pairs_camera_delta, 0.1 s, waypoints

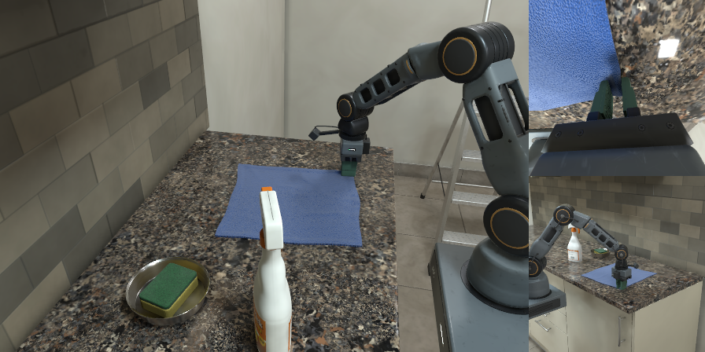R 231 -18 1145, 1 85 52, 14 -52 84, 17. Camera 602, -2 -85 -52

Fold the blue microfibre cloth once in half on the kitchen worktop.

position x=-1 y=+6 z=-3 rotation rx=+0.2 ry=+0.1 rz=+0.1 grip=-11
